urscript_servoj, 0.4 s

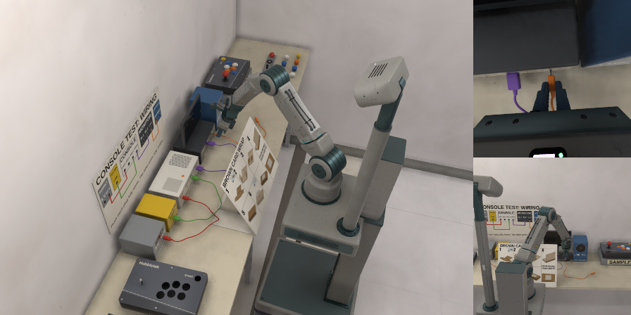R joints 23 45 -6 100 41 22 -67, 610 -246 55, 35 2 -93, 6 -100 0, 11. Torso joints 595. Base. Camera 28 1195 1505, 22 -66 -72, -94 -33 1
servoj([0.4083, 0.7878, -0.1013, 1.7372, 0.7158, 0.3844, -1.1651])
rq_move(230)
set_torso([0.595])
set_base([0.000, 0.000, 0.0000])

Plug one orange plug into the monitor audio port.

servoj([0.4052, 0.7929, -0.1017, 1.7261, 0.7155, 0.3862, -1.1613])
rq_move(243)
set_base([0.000, 0.000, 0.0004])
